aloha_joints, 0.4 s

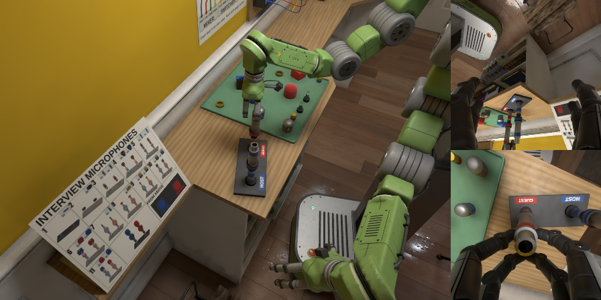R joints -27 17 23 75 115 154 47, 504 21 198, 0 0 -100, -8 100 0, 23, tips 19 -19 146, 18 20 146, -18 4 146, -18 -6 146. L joints 69 -7 58 50 134 162 -101, 304 503 181, 26 -43 -87, 85 52 0, 126, tips 18 74 147, 18 -74 147, -18 -74 147, -18 74 147. Torso joints 835. Base. Camera 435 830 946, 12 -64 -76, -98 -20 0
[1.209, -0.125, 1.016, 0.873, 2.342, 2.830, -1.766, 1.00, 0.018, 0.074, 0.147, 0.018, -0.074, 0.147, -0.018, -0.074, 0.147, -0.018, 0.074, 0.147, -0.474, 0.293, 0.402, 1.313, 2.002, 2.690, 0.820, 0.18, 0.019, -0.019, 0.146, 0.018, 0.020, 0.146, -0.018, 0.004, 0.146, -0.018, -0.006, 0.146, 0.835, 0.000, 0.000, 0.000]

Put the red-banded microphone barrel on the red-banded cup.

[1.209, -0.125, 1.016, 0.873, 2.342, 2.830, -1.766, 1.00, 0.018, 0.074, 0.147, 0.018, -0.074, 0.147, -0.018, -0.074, 0.147, -0.018, 0.074, 0.147, -0.473, 0.300, 0.380, 1.319, 2.023, 2.665, 0.840, 0.07, 0.019, 0.002, 0.137, 0.018, -0.011, 0.131, -0.018, -0.027, 0.126, -0.018, 0.025, 0.127, 0.835, 0.000, 0.000, 0.000]
